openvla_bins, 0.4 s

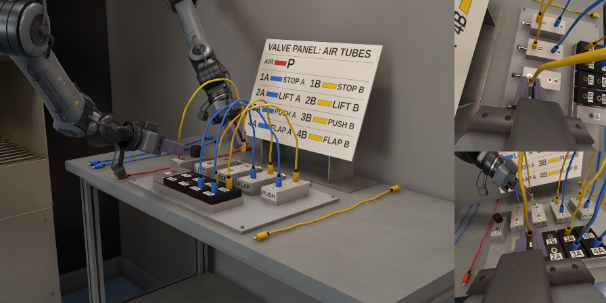R -127 -8 1403, 72 19 67, 64 19 -74, 13. L 37 -25 1535, 39 89 -25, -77 17 -62, 13. Base. Camera 472, -1 -97 -25

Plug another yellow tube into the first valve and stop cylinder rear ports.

138 137 139 128 130 127 1 132 136 125 128 128 128 0 128 128 128
